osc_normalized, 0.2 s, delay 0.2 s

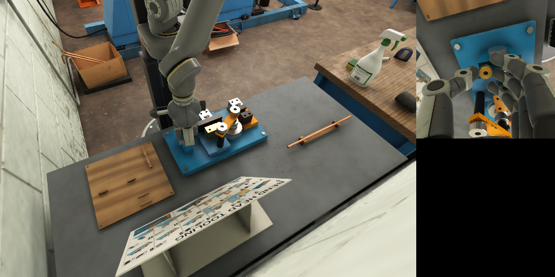R 542 -132 131, 0 0 -100, -97 26 0, 23, tips 0 -24 176, 30 15 177, 0 22 178, -30 15 177. Base. Camera 967 -287 729, -51 29 -81, 47 88 2

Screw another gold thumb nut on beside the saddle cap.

[0.001, -0.003, 0.020, -0.001, -0.002, 0.641, 0.57, 0.000, -0.018, -0.002, 0.000, 0.026, 0.003, 0.000, 0.012, 0.000, 0.000, 0.030, 0.003, -0.001, 0.000, -0.001]
